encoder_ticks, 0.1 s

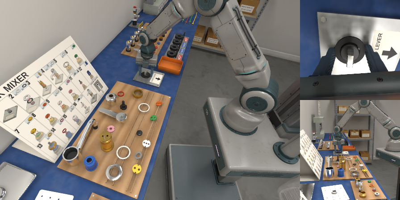R joints 31 41 -8 100 8 40 54, 475 -321 15, -2 0 -100, -99 13 2, 54. Torso joints 530. Camera 499 431 641, -6 -66 -75, -100 -1 9
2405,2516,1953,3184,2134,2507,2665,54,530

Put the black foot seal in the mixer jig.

2405,2517,1953,3183,2134,2508,2665,68,530
